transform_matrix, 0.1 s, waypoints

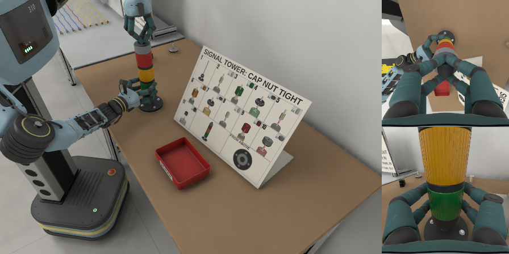R 436 109 96, 47 88 0, 88 -47 0, 49, tips 19 -32 130, 19 33 131, -19 33 131, -19 -32 131. L 437 109 294, 0 0 -100, 81 59 0, 0, tips 19 8 129, 19 -8 129, -19 -7 129, -19 7 129. Base. Camera 724 -710 691, -10 71 -70, 99 14 0
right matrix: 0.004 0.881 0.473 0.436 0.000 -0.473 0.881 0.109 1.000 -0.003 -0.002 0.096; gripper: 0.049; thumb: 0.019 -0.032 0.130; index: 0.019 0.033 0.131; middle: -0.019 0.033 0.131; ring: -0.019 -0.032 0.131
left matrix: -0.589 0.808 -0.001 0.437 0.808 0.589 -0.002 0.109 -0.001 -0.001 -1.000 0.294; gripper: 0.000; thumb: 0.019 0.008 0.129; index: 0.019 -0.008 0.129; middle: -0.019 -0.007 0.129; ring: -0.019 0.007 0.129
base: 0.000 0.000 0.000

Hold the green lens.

right matrix: -0.003 0.876 0.483 0.435 0.006 -0.483 0.876 0.108 1.000 0.006 -0.004 0.097; gripper: 0.035; thumb: 0.019 0.001 0.118; index: 0.019 -0.017 0.104; middle: -0.019 -0.017 0.105; ring: -0.019 0.017 0.105
left matrix: -0.996 0.084 -0.002 0.437 0.084 0.996 0.000 0.110 0.002 0.000 -1.000 0.294; thumb: 0.018 0.005 0.128; index: 0.019 -0.001 0.126; middle: -0.019 -0.002 0.126; ring: -0.019 0.002 0.126
base: 0.000 0.000 -0.001
